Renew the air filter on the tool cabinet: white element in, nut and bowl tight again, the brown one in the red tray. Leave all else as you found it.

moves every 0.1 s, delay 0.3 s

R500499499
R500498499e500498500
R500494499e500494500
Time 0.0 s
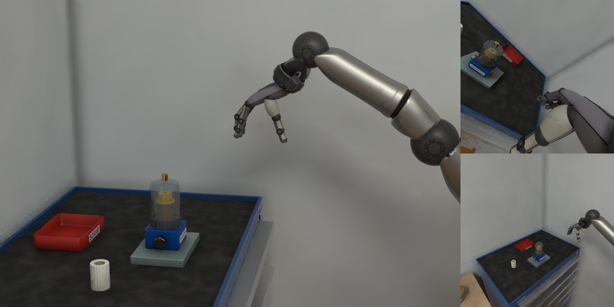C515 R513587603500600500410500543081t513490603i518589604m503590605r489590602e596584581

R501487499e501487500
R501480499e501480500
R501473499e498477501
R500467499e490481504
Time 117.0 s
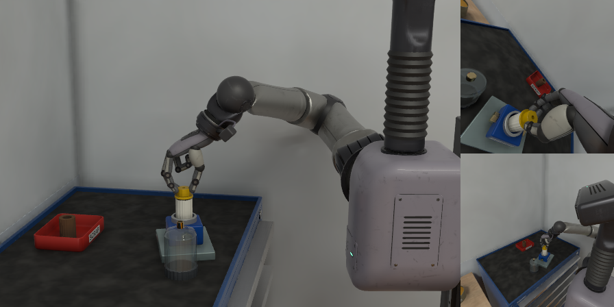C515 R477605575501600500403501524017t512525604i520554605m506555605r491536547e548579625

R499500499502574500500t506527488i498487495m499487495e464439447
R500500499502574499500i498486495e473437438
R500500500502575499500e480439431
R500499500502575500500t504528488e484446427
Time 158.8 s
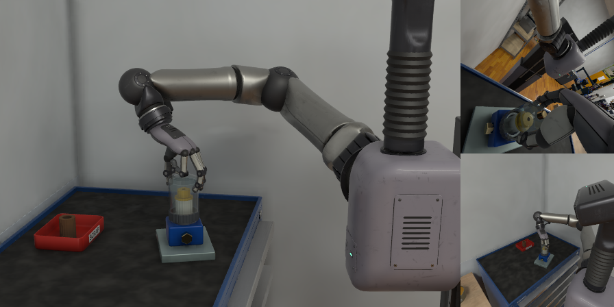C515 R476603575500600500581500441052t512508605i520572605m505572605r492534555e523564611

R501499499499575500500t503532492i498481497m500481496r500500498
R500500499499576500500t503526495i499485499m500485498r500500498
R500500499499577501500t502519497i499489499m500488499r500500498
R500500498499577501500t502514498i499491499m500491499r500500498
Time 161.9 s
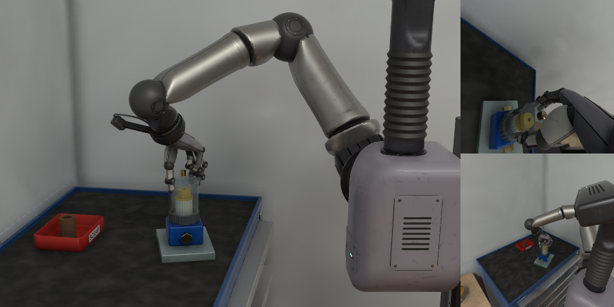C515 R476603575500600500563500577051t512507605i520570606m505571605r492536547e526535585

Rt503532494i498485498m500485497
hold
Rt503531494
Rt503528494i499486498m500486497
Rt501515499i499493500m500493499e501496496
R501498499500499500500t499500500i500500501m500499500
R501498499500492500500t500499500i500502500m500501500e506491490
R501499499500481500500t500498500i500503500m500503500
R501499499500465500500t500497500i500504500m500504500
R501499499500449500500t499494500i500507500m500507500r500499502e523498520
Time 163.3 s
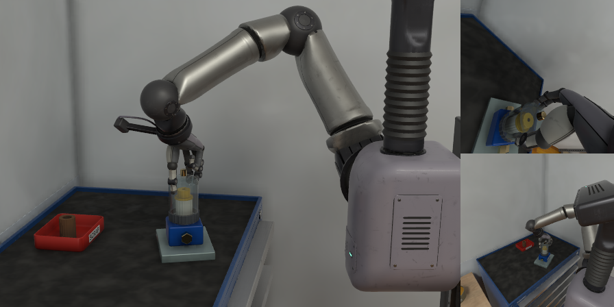C515 R476603575500600500537500593060t513503605i520575606m505575606r492536547e530532585

R499499497500426501500r500499504e521593581
R499498498500426501500e523604569
R500498500500427502500e527602551
R501498501501427502500
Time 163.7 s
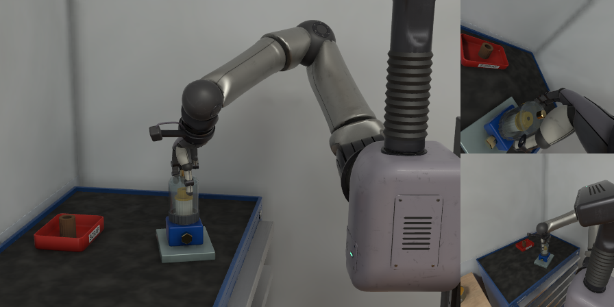C515 R477603575501600500461501592066t513499605i520578606m505578605r492534553e539543605

R501499502501427502500
R501499502501426501500
R500499501501426501500
R499499500500425501500
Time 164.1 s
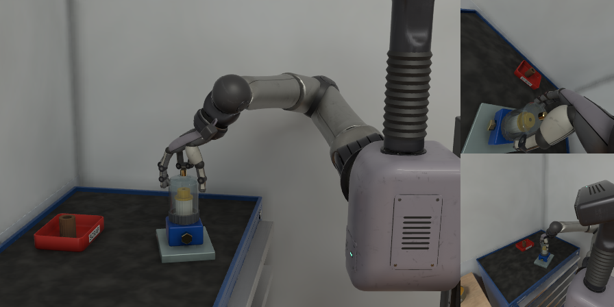C515 R476603574501600499407501536066t513500605i520578606m505578605r492534555e546574623

R499499500500425501500
R499499499499425501500
R499498499499425501500e476473494
R499499499499425501500
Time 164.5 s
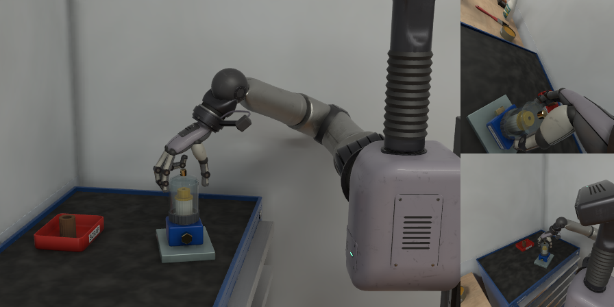C515 R477603575502600501414502449066t513500605i520578606m505578605r492534555e552586626

R499499498498425501500
R499498497498425500500
R499498497498425500500
R500498497499425500500
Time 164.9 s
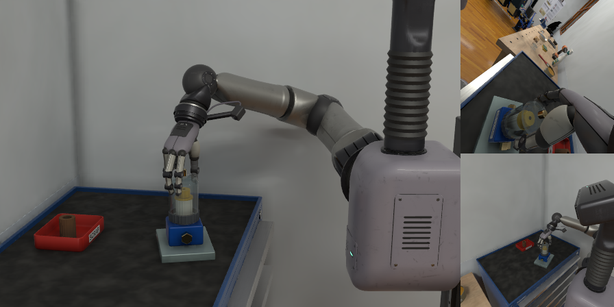C515 R477603576501600502467502405066t513500605i520578606m505578605r492534555e546580625

R500499498499432500500t500503500i500497500m500498500
R500499498499444500500
R500499499500461499500t500510500i500490500m500495500
Rt500505500m501495500
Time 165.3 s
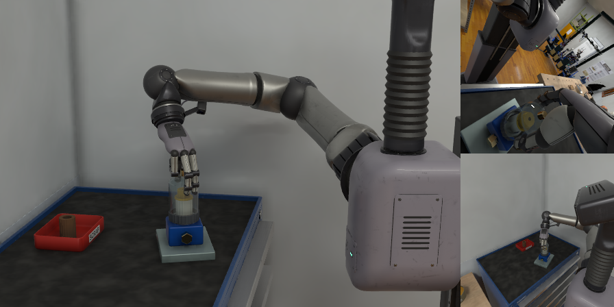C515 R476603575500600501546501411066t513500605i520578606m505578605r492534555e532569618

R501499499i500498500m501495500
R501499499500498500500t500498500i500503500m500495500
R501499499500507500500t500506500i500499500m500497500
R500499499500520500500t501522497i499490499m500491498r500500498
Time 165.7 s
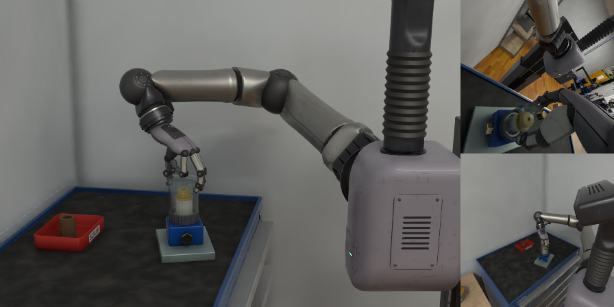C515 R476603575500600500583500445054t513506605i520571606m505574605r492534555e523565611

R500499499500537501500t502536492i499482498m500484496
R501500499500554501500t503538490i498482497m499482495r500500497
R501499499500566501500t503538488i498480496m499479494
R501500499500573500500t503535490i498481497m499480495r500500498
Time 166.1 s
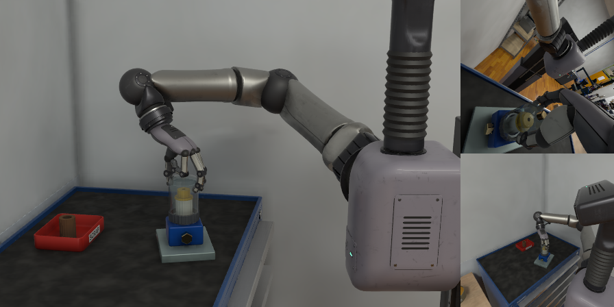C515 R476603575500600500581500441052t513507605i520571606m506571606r492534555e524565612

R500499498499576500500t502530493i499484498m500483496r500500498
R500500498499577501500t502523496i499488499m500487498r500500498
R500500499499577501500t501516498i499491500m500490499r500500498
R500500499499577501500t501512499i499493500m500492499r500500498
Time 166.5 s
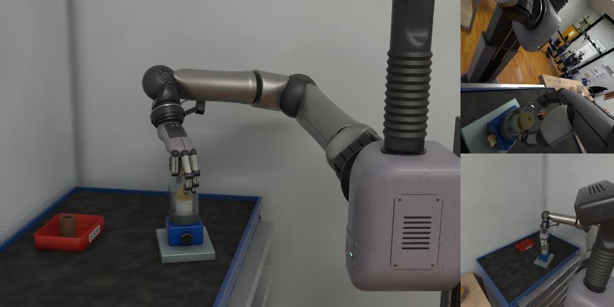C515 R476603575499600502530502405049t513509605i520570605m505571605r492534552e535570619

R500500499499577502500t501508499i499495500m500493499r500501498
R499500499499577502500t502507499m499494499
R499499499499578502500t502512499i499492500m499491499
R500499499500578502500t502522497i499488499m499486498r500501499
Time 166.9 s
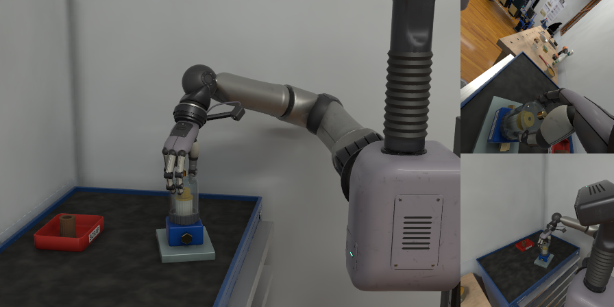C515 R477603575501600502450502413050t512509605i520571606m506572605r492534550e549582625

R500499500500578502500t503533493i498482498m500482496
R500499500501578502500t503533492m500481495r500501499e471450488
R500499500501578502500t502531493m500482496
R500499500501578501500t501529494i499484498m499483497
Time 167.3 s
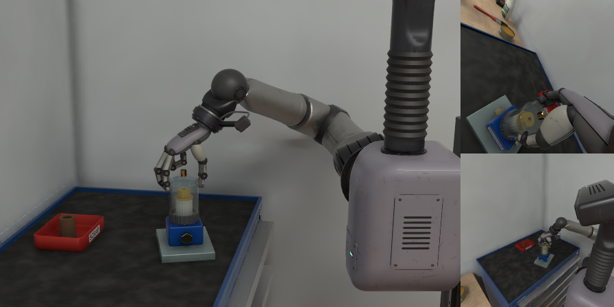C515 R476603575501600500401501489050t513509604i520571606m505571605r492535548e551583626

R500499500501578501500t501525495i499486498m499486497
R500499500502578501500t500521497i499489499m500488498e458438454
R501499499502577501500t500517497i498491499m500490498e466435444
R501499500502577501500t499514499i499493500m500492499e475435436
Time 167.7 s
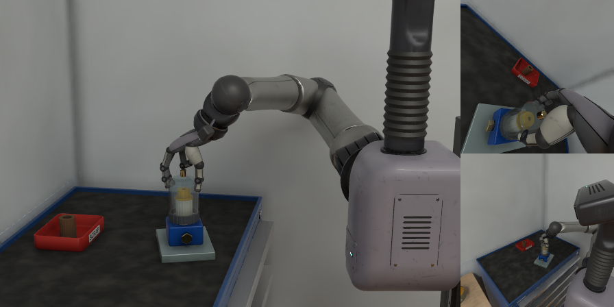C515 R476603575501600499425502567049t514509605i521570605m505571605r492536547e538564618

R502499500502578501500t499512499i499494500m500493499e482439430
R502499500502578501500t499514499m500492499e485448426
R501498499501566502500t500521497i499491499m500490498e489462437
R501498499501543502500t501529494i498487498m499486497
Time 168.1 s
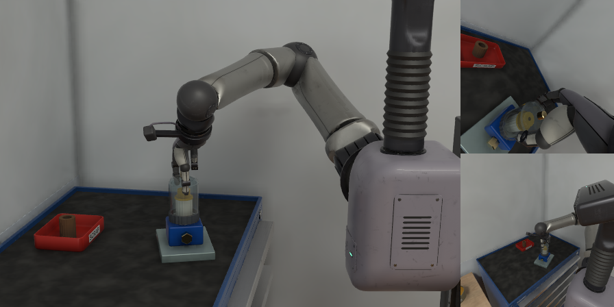C515 R476604575501600499489501599050t514508604i520570605m505571605r492536547e530549605

Rt501532493i498486498m499485496
Rt502530494m499485497
Rt501527495i499488499m500486497
R501498499500501500500t501524496i499490499m500488498
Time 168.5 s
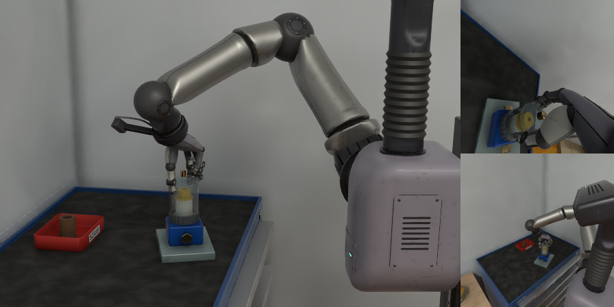C515 R476604575500600500558500582050t513508604i520570605m506570605r492536547e526535586

Rt501520497i499492499m500490498
Rt501516499i499493500m500492499
Rt501514499i499494500m500493499
Rt500507500i500497500m500496500
R501499499501499500500t500501500i500500499m500499500e502497494
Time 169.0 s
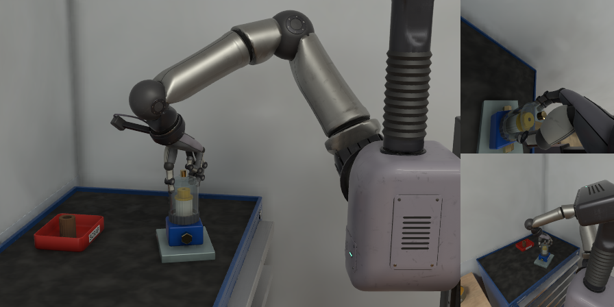C515 R476604575500600500564500577051t513507605i520570606m505571605r492536547e526534584

R501499499501492500500t500499500i500501500m500501500e505493490
R501499498501481500500t500498500i500503500m500503500
R501499499500465500500t500497500i500504501m500504500
R501499499500448500500t500493500i500507500m500508500r500499502e524498521
R501499499500435500500t500494500i500505500m500505500r500499504e532504536
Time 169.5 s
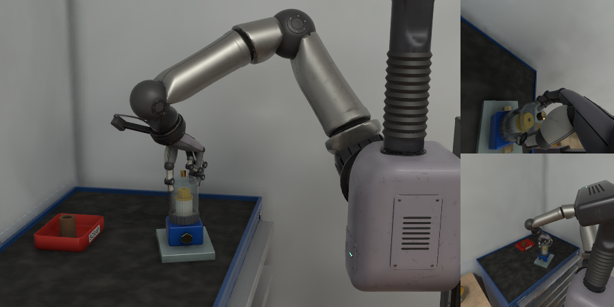C515 R476604575500600500558500581055t513505605i520572605m505572606r492536547e527533582

R501499499500427499500t500497500r500499504e532522558
R501499498500424500500r500499505e529547576
R500499497500423500500t500501500r500499504e526574587
R499499497500423501500t500501500r500499503e523596584
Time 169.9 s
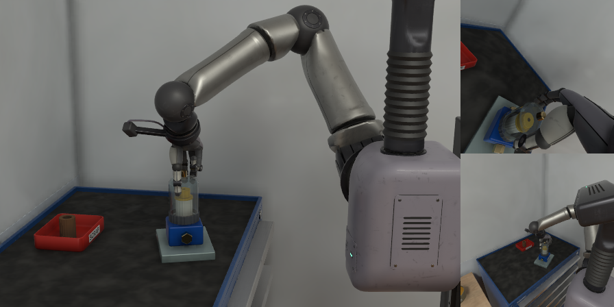C515 R476604575500600500510500599067t513499605i520578606m505578606r492535550e533532587

R499499498501424502500r500500502e523609570
R500499500501424502500e526608551
R501499502501425502500
R501499503501425501500
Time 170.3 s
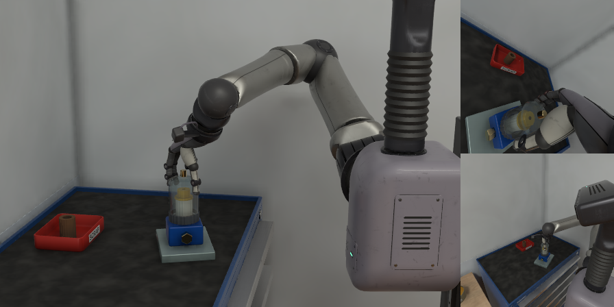C515 R476604574501600499425502566066t513500605i520578606m505578606r492534555e543559617

R501499502501424501500
R500499501500423501500
R499499500500423501500
R499499500499423501500
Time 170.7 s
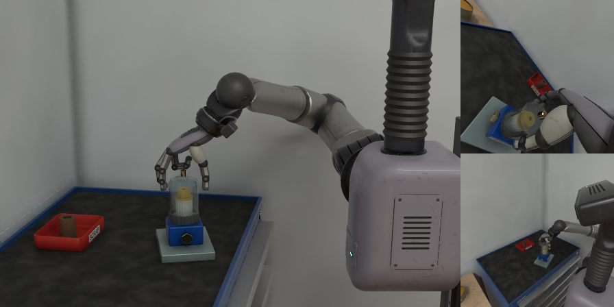C515 R477604575502600500400502501066t513500605i520578606m505578606r492534555e549580625

R498499499499423502500
R499498499498423501500e470466491
R499498498498423501500
R499498498498423500500
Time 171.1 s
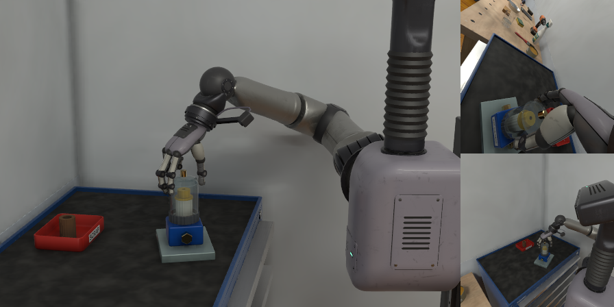C515 R477604575502600501432502427066t513500605i520578606m505578606r492534555e552586626

R499498497498422501500
R499498497499422500500
R499498497499422500500
R500499497499430499500t500503500i499499500m500499500
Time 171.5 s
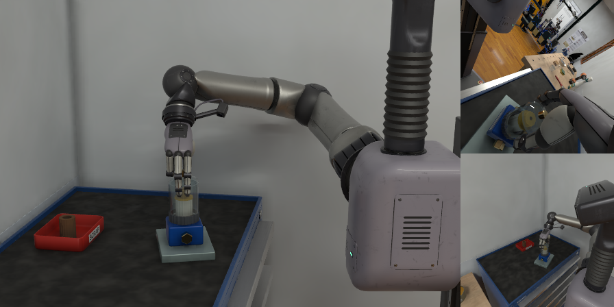C515 R477604576500600502519501402066t513500605i520578606m505578606r492534555e538572621

R500499498499443499500t500516500i499493500m500493499r500500499
R500499499500461499500t500506500m500493500r500500501e481489482
R501499499t500503500i500498500m500498500r500499500
R501499499500491500500t500515499i500494500m500494499r500500499e498491494
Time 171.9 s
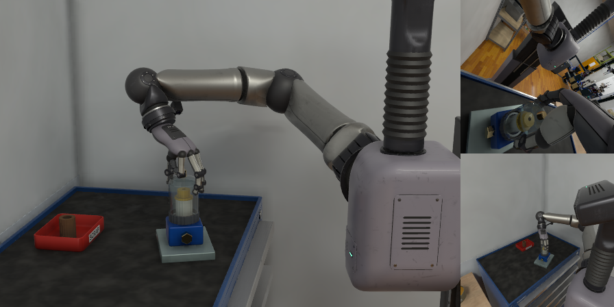C515 R476603575500600500582501443060t513504605i520576606m505577605r492534555e524565611

Rt501530494i499487499m500487497r500500497
R501499499500505500500t502537491i499483498m500483496
R502499499500515500500t502535491i499483498r500500498
R502499499500531501500t503538488i499478496m500479495r500500498
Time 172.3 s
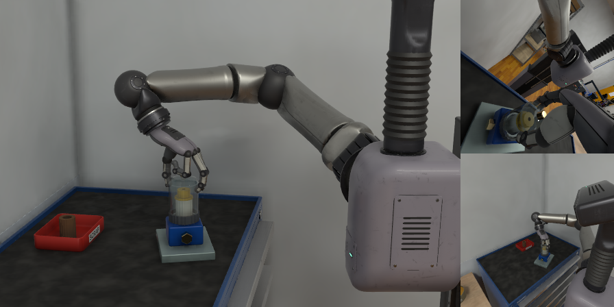C515 R476603575500600500591500459052t514508605i520572606m505572605r492534555e521563609

R502499499500549501500t503535490i498480497m499481496r500500498
R502499499500563501500t503530492i498484498m499484497r500500498
R501500499500571500500t502524495i498487499m499488498r500500498
R501500499499574500500t502517498i499491500m500491499r500500498
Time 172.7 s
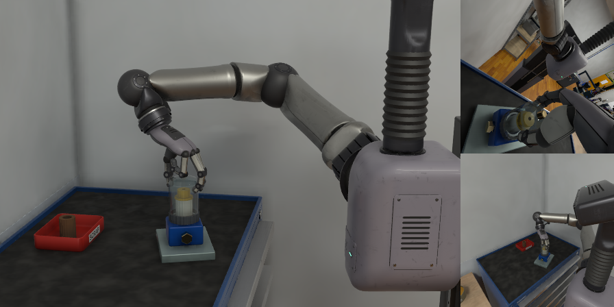C515 R476603575500600500582501442049t513509605i520571605m506571605r492534552e523562610

R500500498499575500500t502513499i500493500m500493500r500501498
R500500498499575501500t502509500i500495500m500495500r500501498e545551525
R500500498499575501500t502508500i500495500m500495500
R500500499499575501500t503514499i499493500m500493499r500501499
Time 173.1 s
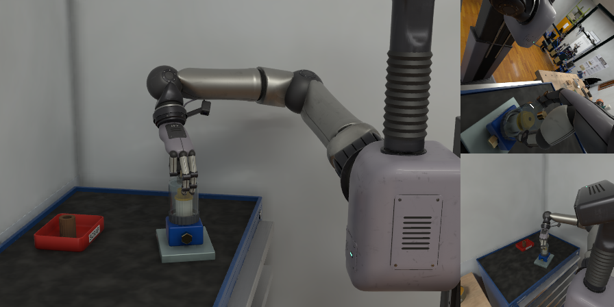C515 R476604575500600502510502401051t512509605i520572605m505572605r492534549e540569621

R500499499499576502500t503524496i499488499m500488498r500501500
R500499499499576502500t504536491i498481498m500482496
R500499499500576502500t505539488i498479497m500480495
R499499499500576502500t505537489r500501499
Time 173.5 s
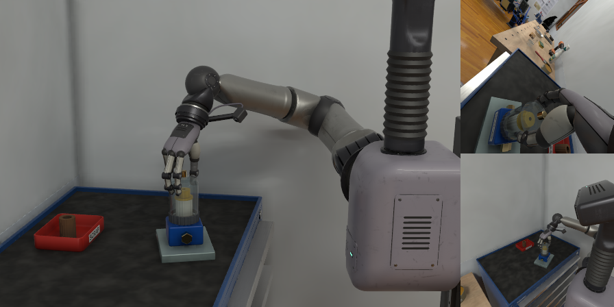C515 R477604575501600501444502417051t513508605i520572605m505572605r492535548e549581625

R499499499500576502500t504534491i499480497m500481496
R499499499500576502500t503529493i499483498m500484497e474455490
R500499500501576502500t502522496i499487499m500488498
R500499499501576501500t501516498i499490500m500491499
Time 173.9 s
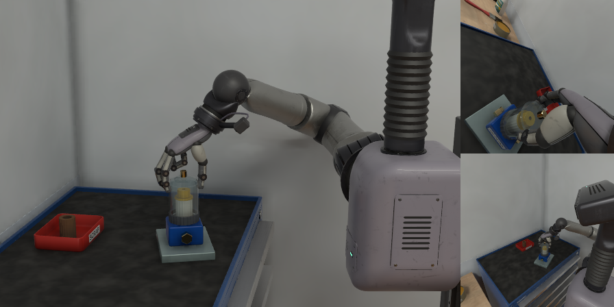C515 R477604575501600500401501485049t514510605i520572605m505571605r492536547e552586626

R500499500501576501500t501512499i499492500m500493500
R500499499501576501500t500509499i499494500m500495500e456441459
R500500499502575501500t500511499i499493499m500494499e463439450
R500499499502570501500t500518497i498490499m500491498e473440446
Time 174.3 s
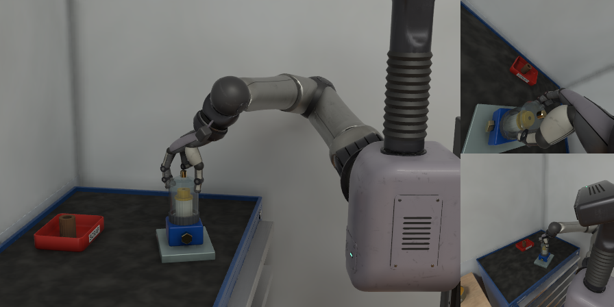C515 R477604575501600499421502562051t514509605i520572606m505572605r492537547e543571622

R501499500502562501500t502529494i498485498m499486497r500499501e483446446
R501498500502547501500t503536490i498481497m499482496e490460456
R501498500501529501500t504535491i498482498m499483496
Rt505532493i498484498m500484497r500500499
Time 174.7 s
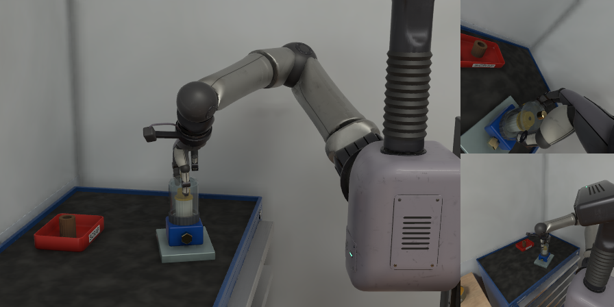C515 R476604575501600499488501599051t513508604i520571605m506571605r492537547e531551608

Rt506527495i498486499m500486498
Rt507522496i498490499m499489498r500501499
Rt507516498i498493500m499492499
Rt507513499i498495500m499494499
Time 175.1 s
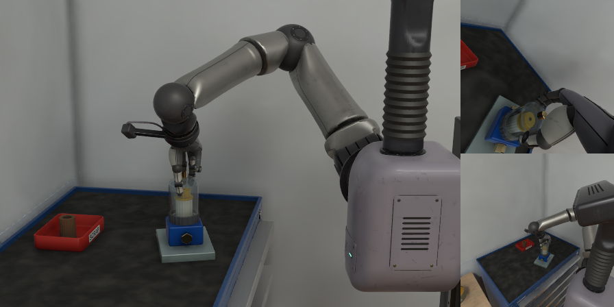C515 R476604575500600500520500598050t510508605i520570605m506571605r492536547e528542597

R502499499500502501500t507517499i498493500m499492499
R501499499500505501500t507522497i498491499m499491498
R501499499500512500500t508523497e497495491
R501499499500521500500i498490499e495488481
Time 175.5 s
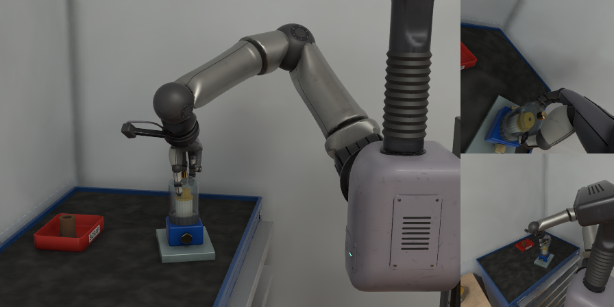C515 R476604575500600500521500598051t511507604i520570606m506571605r492536547e528541597

R501499499500523500500t508522497e496486478
R501498499500518500500
hold
hold
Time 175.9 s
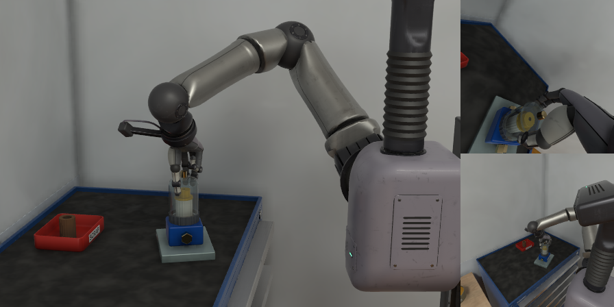C515 R476604575500600500533500594050t512507605i520570605m506571605r492537547e528540595

Rt511522497m499490498
hold
Rt513522497
R502499499501503500500
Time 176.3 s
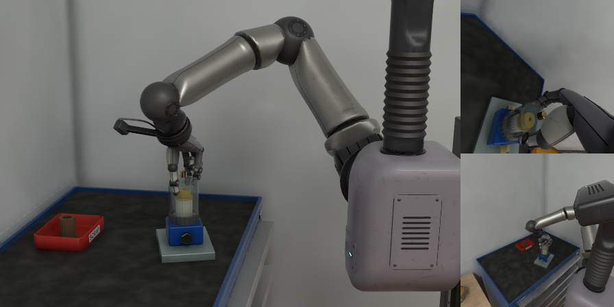C515 R476604575500600500543500590050t510508604i520570605m506571605r492537547e527538591

R502499499500506500500e500497494
R502499499500511500500
R502499499500516500500e498491484
R502499499500517500500
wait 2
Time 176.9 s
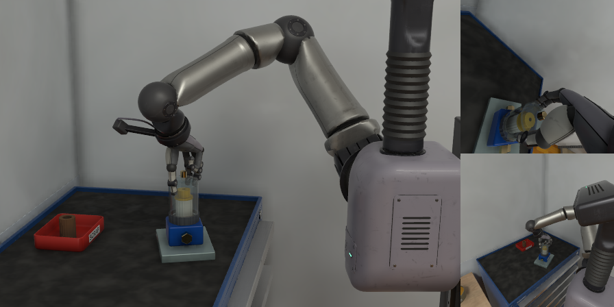C515 R476604575500600500550500587050t513508605i521570605m506571605r492537547e527537588

hold
hold
hold
Rt506511500i498496500m499495500e501497495
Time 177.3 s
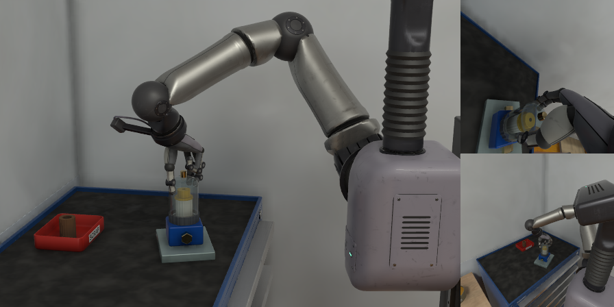C515 R476604575500600500557500582050t512508605i521569605m506571605r492537547e526535586

R502498498t500499500i500499500m500499500
Rt500499500i500502500m500501500
Rt500498500i500503500m500503500e501497494
Rt501497500i500504500m500504500
R501499499t501493500i499509500m500508500r500499502
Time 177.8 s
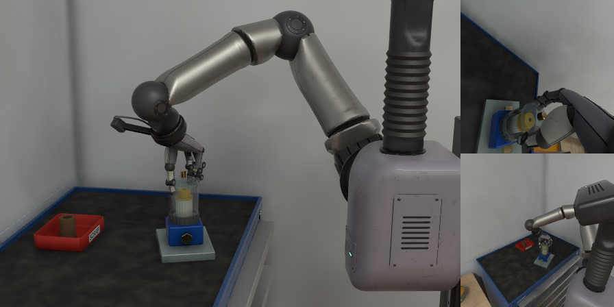C515 R476604575500600500558500582052t511506605i521570605m506572605r492537547e526535585

Rt501488499i499511500m499512500r500499504
Rt501490500r500499504
Ri499506500r500499505
Rr500499504
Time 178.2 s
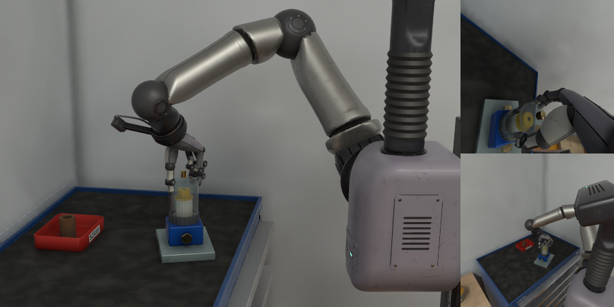C515 R476604575500600500559500581064t512501605i521577606m506578605r492536548e527534584

Rr500499504
Re501497496
R500492499500491500500
R501481499500476500500
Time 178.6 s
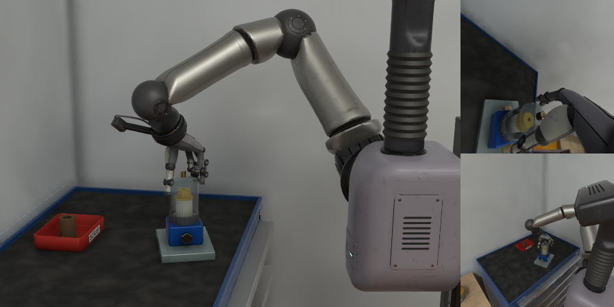C515 R476604575500600500559500581080t513493604i520586605m505586605r492534553e527534583

R501470499500459500500t500496499i500504499m500504500
R502463499501447500500e539493521
R502461498501440500500t500497499e541502533
R501462498501437500500e535520552
